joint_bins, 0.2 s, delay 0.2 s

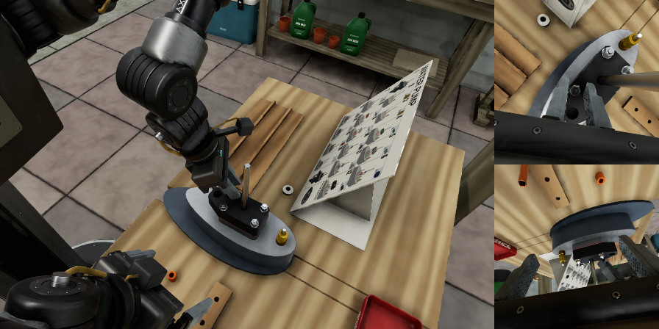R joints 96 27 -93 122 -53 -9 111, 469 -9 992, 17 56 -81, -96 29 0, 110. L joints 115 18 -124 133 -72 -19 40, 480 212 949, 42 15 -90, 34 -94 0, 22. Torso joints 716. Base. Camera 602 -128 1468, -18 61 -77, 94 34 5

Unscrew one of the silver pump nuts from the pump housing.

128 129 128 128 128 128 128 255 125 141 132 131 135 121 87 51 128 128 128 128
